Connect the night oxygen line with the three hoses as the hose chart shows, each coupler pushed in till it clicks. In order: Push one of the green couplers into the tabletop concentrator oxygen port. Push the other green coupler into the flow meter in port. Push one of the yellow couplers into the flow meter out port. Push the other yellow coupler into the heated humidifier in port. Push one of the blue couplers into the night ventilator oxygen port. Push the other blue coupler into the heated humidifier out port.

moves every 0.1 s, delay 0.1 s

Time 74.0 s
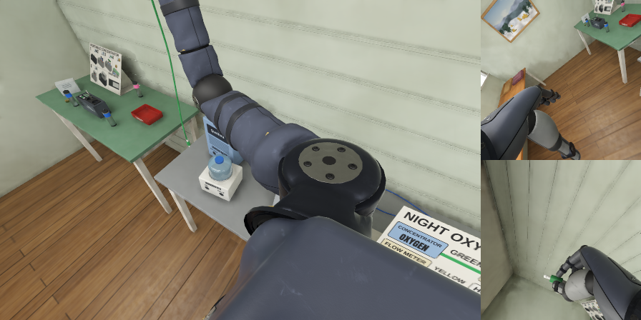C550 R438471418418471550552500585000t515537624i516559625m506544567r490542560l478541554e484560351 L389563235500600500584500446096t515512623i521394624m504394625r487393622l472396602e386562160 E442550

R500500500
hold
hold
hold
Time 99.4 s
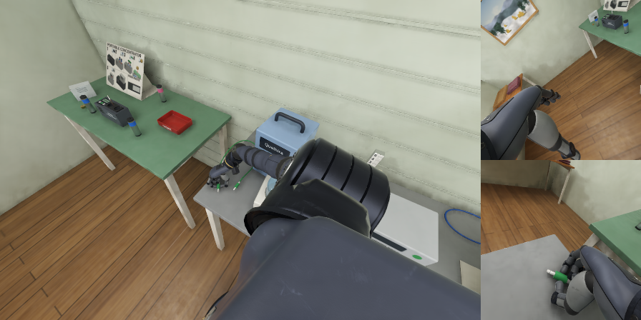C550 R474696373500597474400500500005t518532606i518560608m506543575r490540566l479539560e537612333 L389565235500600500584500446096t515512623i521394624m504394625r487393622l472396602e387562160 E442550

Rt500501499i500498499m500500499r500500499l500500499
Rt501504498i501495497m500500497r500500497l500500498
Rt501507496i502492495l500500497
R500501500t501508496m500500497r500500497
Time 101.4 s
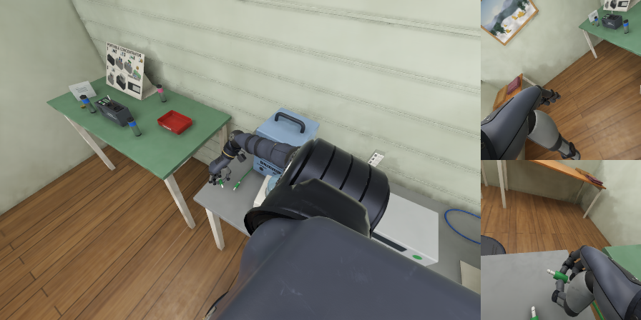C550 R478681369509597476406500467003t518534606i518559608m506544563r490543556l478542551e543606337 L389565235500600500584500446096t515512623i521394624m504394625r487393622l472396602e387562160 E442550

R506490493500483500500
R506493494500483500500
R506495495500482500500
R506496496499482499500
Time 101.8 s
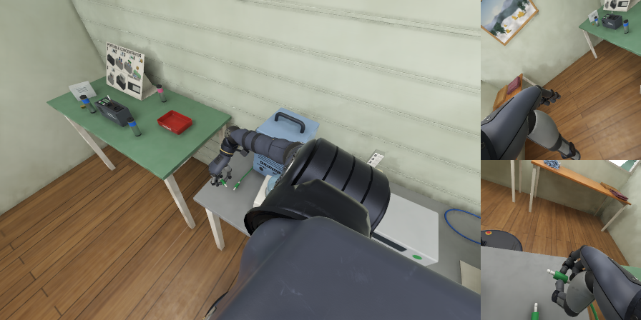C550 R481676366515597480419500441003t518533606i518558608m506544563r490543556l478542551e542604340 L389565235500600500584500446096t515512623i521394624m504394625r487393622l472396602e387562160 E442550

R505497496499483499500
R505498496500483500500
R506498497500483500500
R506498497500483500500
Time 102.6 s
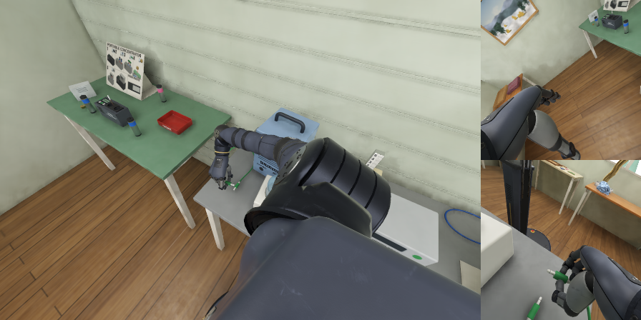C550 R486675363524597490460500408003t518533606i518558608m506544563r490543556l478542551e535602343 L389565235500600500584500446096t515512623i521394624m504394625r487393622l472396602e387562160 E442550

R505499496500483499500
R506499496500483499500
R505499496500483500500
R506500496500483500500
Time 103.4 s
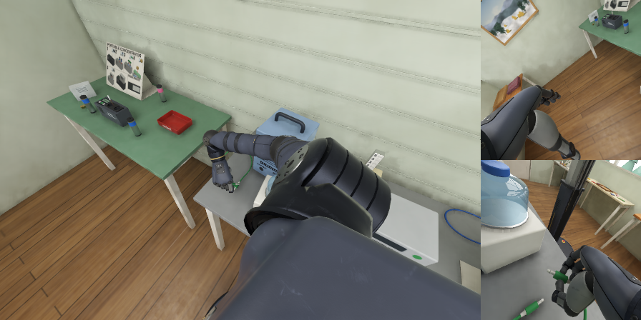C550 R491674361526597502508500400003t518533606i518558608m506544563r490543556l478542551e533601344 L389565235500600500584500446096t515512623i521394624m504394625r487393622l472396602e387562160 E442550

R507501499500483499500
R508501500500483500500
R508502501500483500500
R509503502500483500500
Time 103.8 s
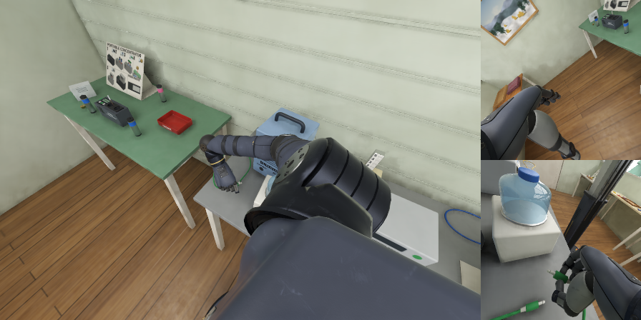C550 R494675360525596509534500406003t518533606i518558608m506544563r490543556l478542551e533600345 L389565235500600500584500446096t515512623i521394624m504394625r487393622l472396602e387562160 E442550

R508503502500483500500
R509503502500483500500
R509504502500483500500
R509504503500483500500
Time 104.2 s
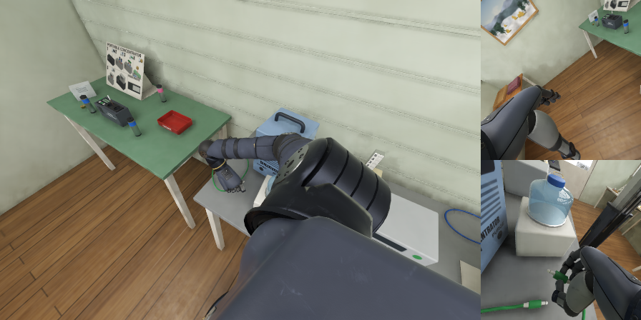C550 R498676362521597516560500420003t518533606i518558608m506544563r490543556l478542551e535599345 L389565235500600500584500446096t515512623i521394624m504394625r487393622l472396602e387562160 E442550

R509504503500483500500
R508504502500486500500
R506503501500490500500
R503501501500494500500
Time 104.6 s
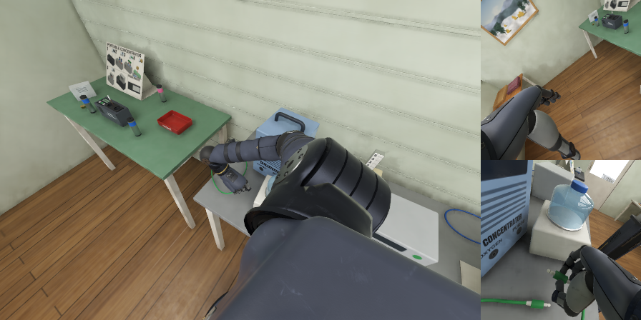C550 R501678363516597520576500435003t518533606i518558608m506544563r490543556l478542551e537598346 L389565235500600500584500446096t515512623i521394624m504394625r487393622l472396602e387562160 E442550

hold
R500500500
hold
Rt500504499i501494497
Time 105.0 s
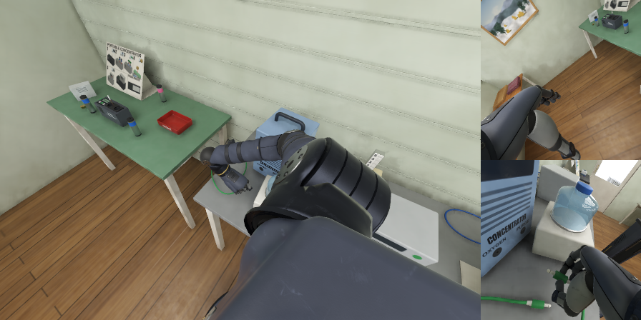C550 R502678363516597521579500438003t518533606i518558608m506544563r490543556l478542551e538598346 L389565235500600500584500446096t515512623i521394624m504394625r487393622l472396602e387562160 E442550

R503503503499501499500t500505498i502492496
R507507507498502499500
R510511510497503499500t500507497i501492496m500501499
R512513513496503498500i501492496l500500499
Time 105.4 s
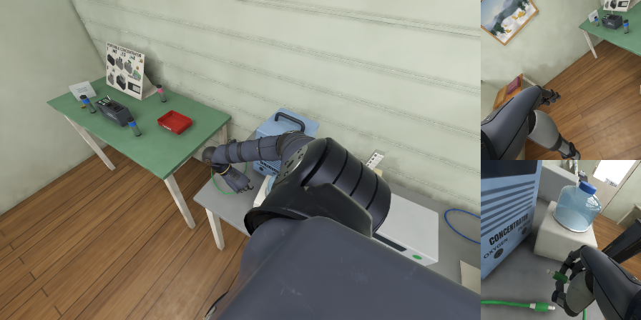C550 R503680365517597519578499437003t518533607i519558608m506544563r490543556l478542551e537598346 L389565235500600500584500446096t515512623i521394624m504394625r487393622l472396602e387562160 E442550

R513515514495503498500
R512515514496503498500
R509512512497502498500t501508496i502491495
R507508508497502499500t501510495i502489494
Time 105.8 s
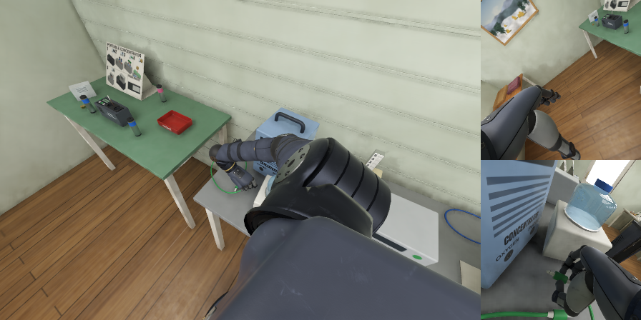C550 R509687371521597511574492433003t518533607i519558608m506545563r490543556l478542551e533600345 L389565235500600500584500446096t515512623i521394624m504394625r487393622l472396602e387562160 E442550

R504504504t501509496i501490495
Rt501506497i500492496
hold
hold
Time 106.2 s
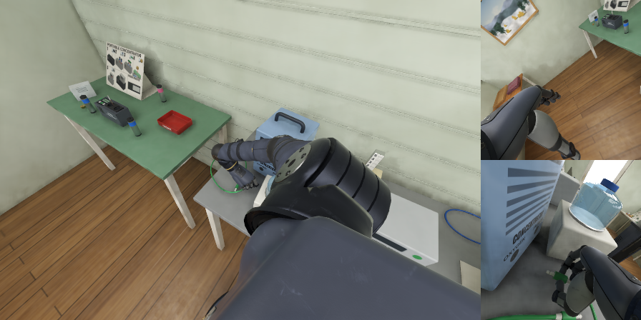C550 R511689372521597508573490432003t518533606i519558608m506545563r490543556l478542551e530601344 L389565235500600500584500446096t515512623i521394624m504394625r487393622l472396602e387562160 E442550

hold
R500499500 L500501500
Re502500502 L500503500e500503500
Re504502504 L500506500e500506500
R500499500e506504504 L500509500e500510500
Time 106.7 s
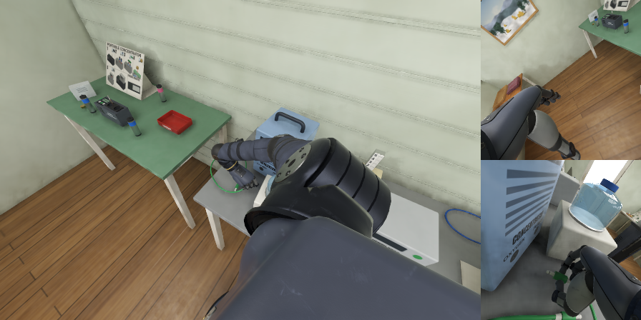C550 R511688372522597509573490432003t518533606i519558608m506545563r490543556l478542551e531600345 L389565235500600500584500446096t515512623i521394624m504394625r487393622l472396602e387562160 E442550

Re508506504 L500512500e500513500
Re509508505 L500515500e500515500
Re510509505 L500517500e500517500
Re510510505 L500518500e500519500
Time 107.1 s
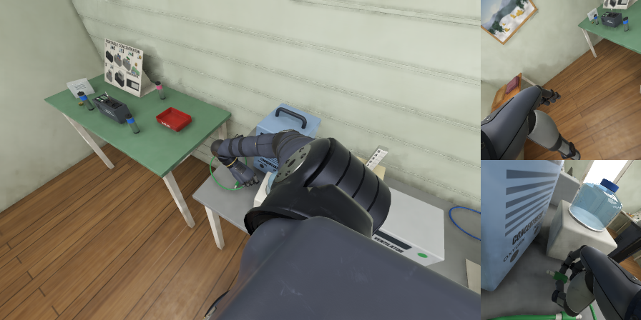C550 R511683372521597509573490433003t518533606i519558608m506545563r490543556l478542551e534598346 L389565235500600500584500446096t515512623i521394624m504394625r487393622l472396602e387562160 E442550

Re509510505 L500519500e500520500
Re509510505 L500520499e500520500
Re509511505 L500520499e500520500
Re508512504 L500520500e500521501
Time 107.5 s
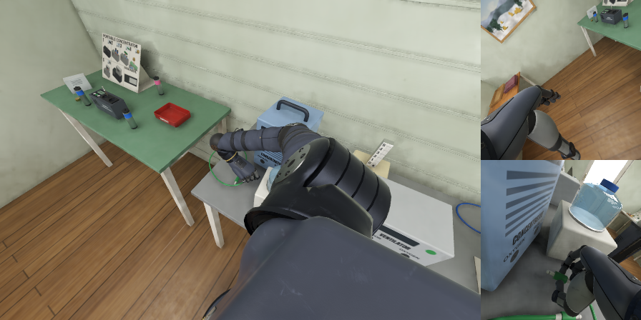C550 R511674372521597509573490433003t518533606i519558608m506545563r490543556l478542551e538593349 L389565235500600500584500446096t515512623i521394624m504394625r487393622l472396602e387563159 E442550

Re507511504 L500519500e500519501
Re506509504 L500517500e500517500
Re505508503 L500515500e500515500
R500500500e503507502 L501512500e500512501
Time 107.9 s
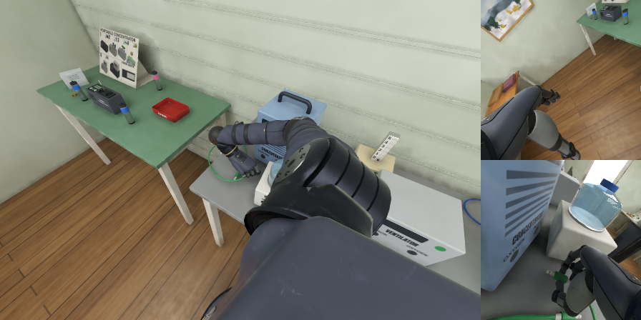C550 R511665372521597509573490433003t518533606i519558608m506545563r490543556l478542551e542589350 L389565235500600500584500446096t515512623i521394624m504394625r487393622l472396602e387562159 E442550

Re502506501 L501509500e500510500
Re501504501 L500506500e500506500
R501501500
L500501499
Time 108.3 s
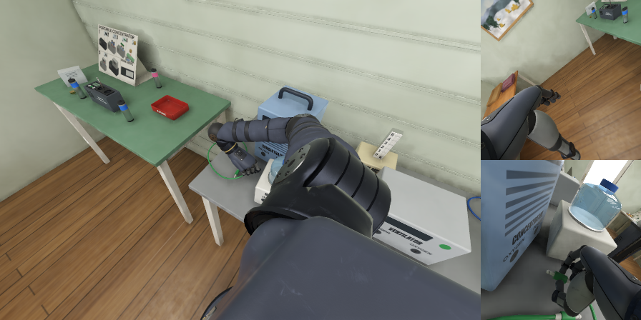C550 R511661372521597509573490432003t518533606i519558608m506545563r490543556l478542551e543587351 L389565235500600500584500446096t515512623i521394624m504394625r487393622l472396602e387562160 E442550

hold
hold
hold
R502500502
R504501506e501495503
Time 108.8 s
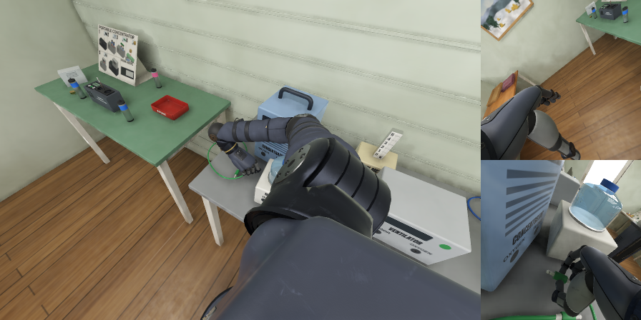C550 R511661372521597509573490433003t518533606i519558608m506545563r490543556l478542551e543588351 L389565235500600500584500446096t515512623i521394624m504394625r487393622l472396602e387562159 E442550

R507500509501500500500
R509499511501500501500e503488505
R511499511
R510499512501500501500e503490504
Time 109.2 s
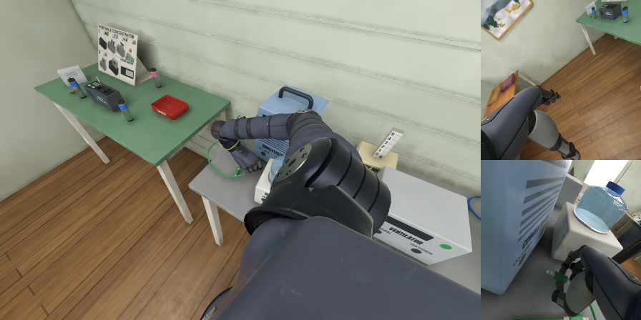C550 R514661376521597509573491432003t518533606i519558608m506545563r490543556l478542551e544584352 L389564235500600500584500446096t515512623i521394624m504394625r487393622l472396602e387562160 E442550

R510500511
R509499512501500501500
R508500509
R506500507
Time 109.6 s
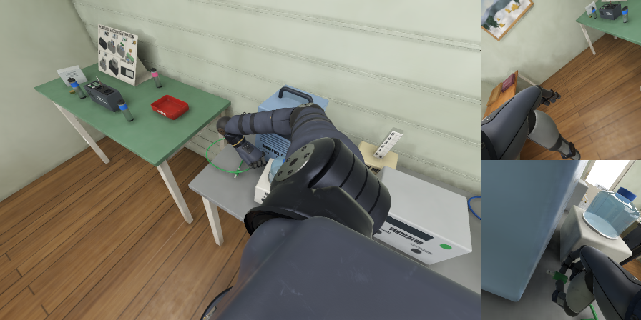C550 R518661381520597511573492432003t518533606i519558608m506545563r490543556l478542551e545581354 L389564235500600500584500446096t515512623i521394624m504394625r487393622l472396602e387562160 E442550

hold
R501500501
hold
hold
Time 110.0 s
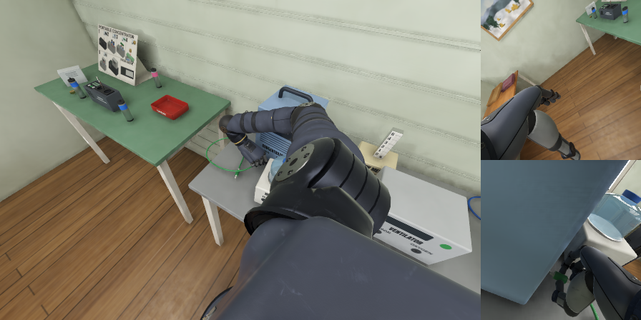C550 R520661383520597511573493432003t518533606i519558608m506545563r490543556l478542551e546580354 L389564235500600500584500446096t515512623i521394624m504394625r487393622l472396602e387562160 E442550

hold
hold
R501500501
R502500502
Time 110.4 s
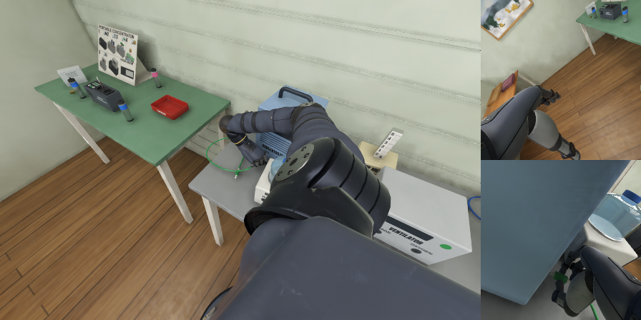C550 R520661383520597511573493432003t518533606i519558608m506545563r490543556l478542551e546580354 L389564235500600500584500446096t515512623i521394624m504394625r487393622l472396602e387562160 E442550

R502500502
R502500502t502506497
R502500502
R501500502 L500500500
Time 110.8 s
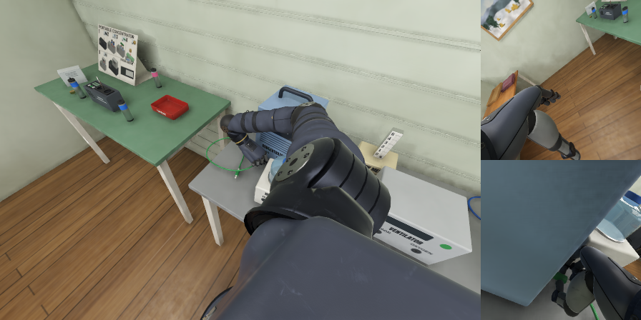C550 R521661384520597511573493432003t519533606i519558608m506545563r490543556l478542551e546580354 L389564235500600500584500446096t515512623i521394624m504394625r487393622l472396602e387562160 E442550

R501500502
R501500502
R502499502
R500500500t500508497i501491495
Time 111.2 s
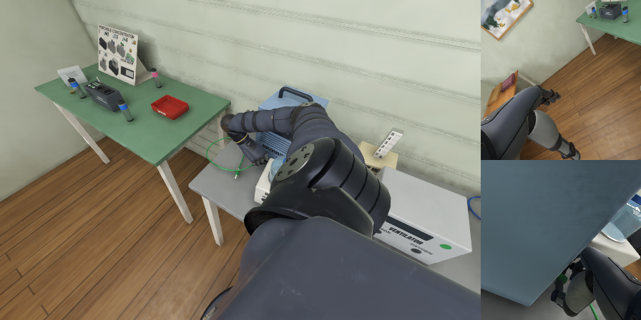C550 R521661385520597511573493432003t519533606i519558608m506545563r490543556l478542551e546580354 L389564235500600500584500446096t515512623i521394624m504394625r487393622l472396602e387562160 E442550

Rt500509496i501490494
hold
Rt501509496
hold
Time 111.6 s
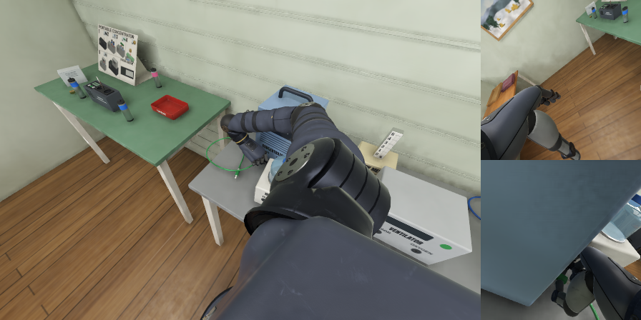C550 R521661384520597511573493432003t519533606i518557608m506545563r490543556l478542551e546580354 L389564235500600500584500446096t515512623i521394624m504394625r487393622l472396602e387562160 E442550

hold
Rt500506498i501493496
R501499499
Rt500507497
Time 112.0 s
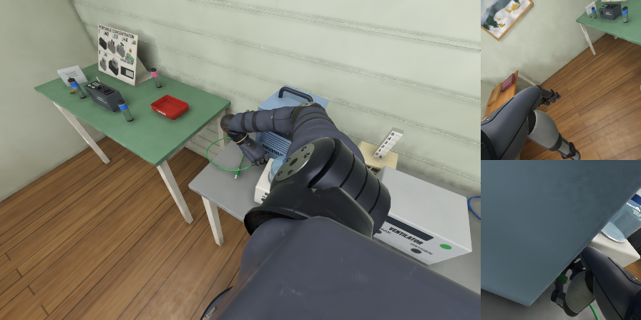C550 R521661385520597511573493432003t519533607i518557608m506545563r490543556l478542551e546580354 L389564235500600500584500446096t515512623i521394624m504394625r487393622l472396602e387562160 E442550

R501499499
R501499500
R501499501
R502500501
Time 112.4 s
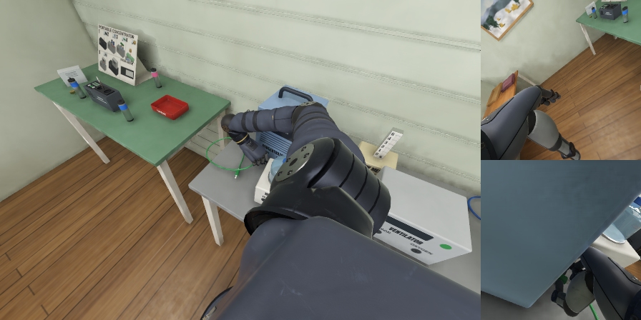C550 R521661384520597511573493432003t519533607i518557608m506545563r490543556l478542551e546580354 L389564235500600500584500446096t515512623i521394624m504394625r487393622l472396602e387562160 E442550

R502500502
R502500502t501508496i502491495
R502500502t501510495i502489494
R503500503t502512495i503488493
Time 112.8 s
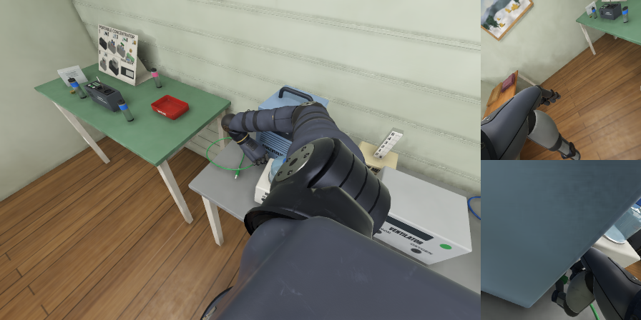C550 R522660385520597511573493432003t518533606i518558608m506545563r490543556l478542551e546580354 L389564235500600500584500446096t515512623i521394624m504394625r487393622l472396602e387562160 E442550

R500500500t502513493i503486491
Rt502514493i501485490
hold
hold
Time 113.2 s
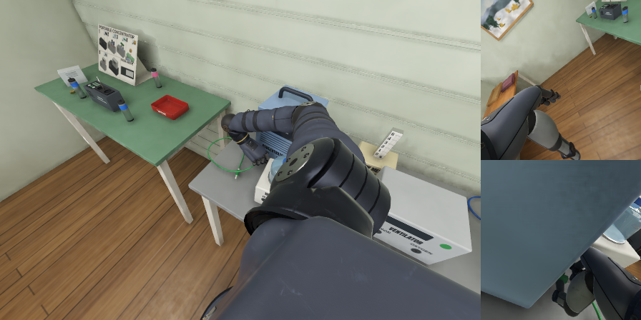C550 R522660385520597511573493432002t518534606i521557608m506545563r490543556l478542551e546580354 L389564235500600500584500446096t515512623i521394624m504394625r487393622l472396602e387562160 E442550

Ri502486491
R501500500
Rt503513494i502487492
Rt502508496i502491495
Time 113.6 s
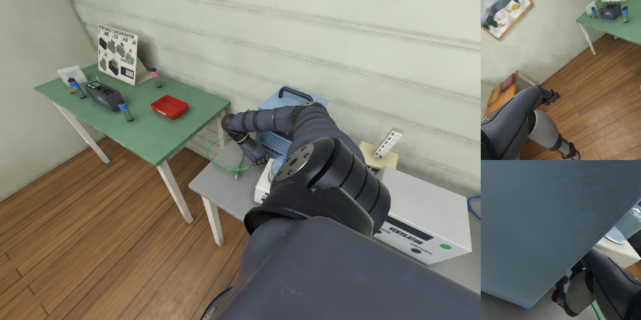C550 R522661385520597511573493432003t518534606i518557607m506545563r490543556l478542551e546580354 L389564235500600500584500446096t515512623i521394624m504394625r487393622l472396602e387562160 E442550

R500500500t502506497i501493496
Rt502508497i501491495
R499500498t501506498i501492496
R496500495
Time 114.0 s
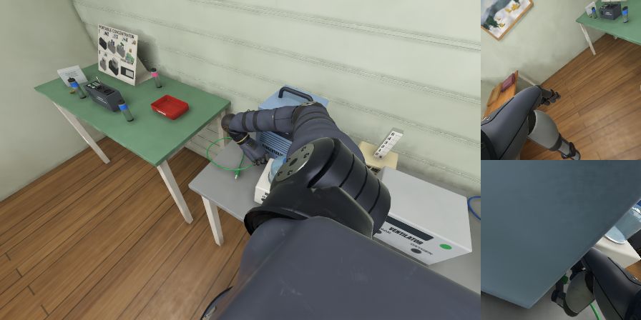C550 R522661384520597511573493432003t519533607i518558608m506545563r490543556l478542551e546580354 L389564235500600500584500446096t515512623i521394624m504394625r487393622l472396602e387562160 E442550

R492500491t501507497
R489500489500500501500
R488499487
R489499487
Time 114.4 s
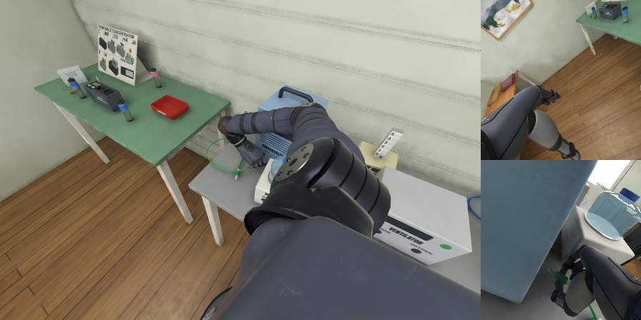C550 R518661381519598511573493432004t519533607i518558608m506545563r490543556l478542551e546581354 L389564235500600500584500446096t515512623i521394624m504394625r487393622l472396602e387562160 E442550

R490500489
R492501491
R495500494
hold
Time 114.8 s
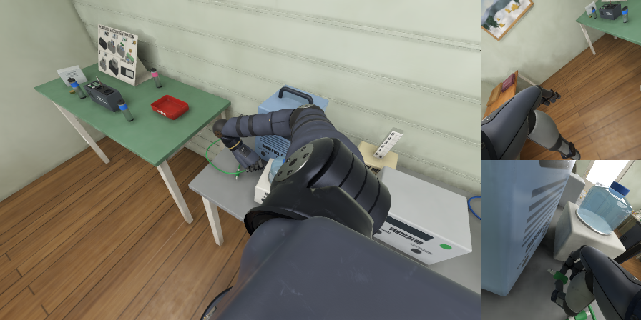C550 R514661376519598511573493432004t519533607i518558608m506545563r490543556l478542551e545582353 L389564235500600500584500446096t515512623i521394624m504394625r487393622l472396602e387562160 E442550

hold
R500500500
hold
R501500502501499500500
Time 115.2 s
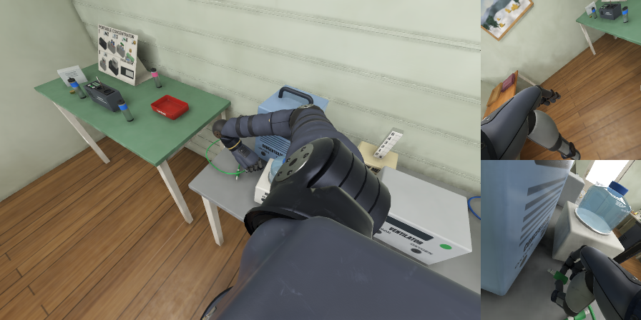C550 R514661376519598511573493432004t519533607i518558608m506545563r490543556l478542551e545582353 L389564235500600500584500446096t515512623i521394624m504394625r487393622l472396602e387562160 E442550

R503500505501498500500
R505499508502496500500
R507498510503495500500
R508498511503495499500
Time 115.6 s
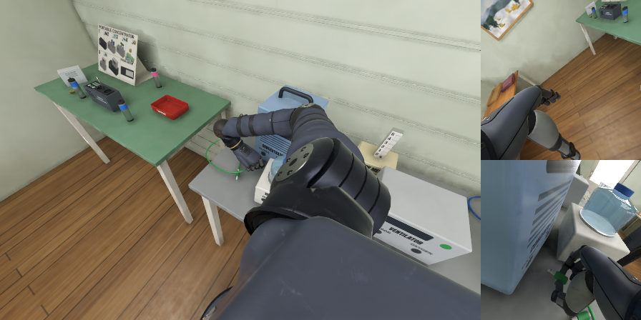C550 R515661378519597513576494435004t519533607i518558608m506545563r490543556l478542551e546581353 L389564235500600500584500446096t515512623i521394624m504394625r487393622l472396602e387562160 E442550

R509498511503494499500
R507499510503495500500
R506499508502496500500t500507497
R504499505
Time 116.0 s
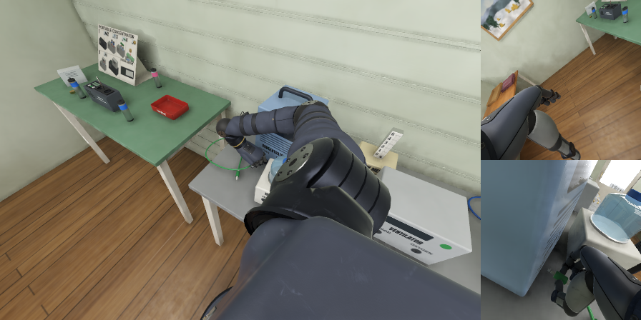C550 R518660383518597519580497441004t519533607i518558608m506545563r490543556l478542551e547579354 L389564235500600500584500446096t515512623i521394624m504394625r487393622l472396602e387562160 E442550

R501499502501499499500
R500500500
hold
hold
